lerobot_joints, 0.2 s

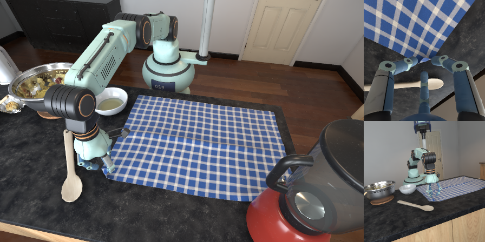R joints 3 61 34 1 78 -4, 687 -35 56, 1 0 -100, 100 1 1, 33, tips 0 -24 147, 21 12 146, -22 12 146. Torso joints 292. Camera 944 243 570, -69 -9 -72, -17 99 3
{"j1.pos": 3.0, "j2.pos": 60.7, "j3.pos": 33.9, "j4.pos": 0.6, "j5.pos": 78.3, "j6.pos": -3.7, "grip.pos": 23, "thumb_x.pos": 0.0, "thumb_y.pos": -24.4, "thumb_z.pos": 146.6, "index_x.pos": 21.5, "index_y.pos": 12.4, "index_z.pos": 146.3, "middle_x.pos": -21.6, "middle_y.pos": 12.3, "middle_z.pos": 146.4, "t1.pos": 292.2}

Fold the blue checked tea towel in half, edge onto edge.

{"j1.pos": 2.8, "j2.pos": 61.0, "j3.pos": 32.8, "j4.pos": 0.2, "j5.pos": 79.3, "j6.pos": -14.5, "grip.pos": 23, "thumb_x.pos": 0.0, "thumb_y.pos": -24.4, "thumb_z.pos": 146.7, "index_x.pos": 21.3, "index_y.pos": 12.2, "index_z.pos": 146.2, "middle_x.pos": -21.4, "middle_y.pos": 12.1, "middle_z.pos": 146.3, "t1.pos": 292.3}
